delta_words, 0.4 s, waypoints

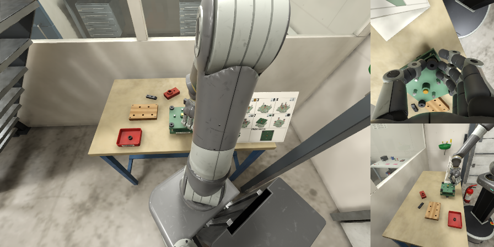R 49 671 474, 0 100 0, -55 0 -84, 26, tips 0 -26 176, 30 22 178, 0 23 179, -30 21 178. Base. Head -36 55. Camera 796, 0 82 57, 100 0 0

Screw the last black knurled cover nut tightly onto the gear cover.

R right 0 cw 38 close 18t500511496i500495498m500493497r500495498 B500500500
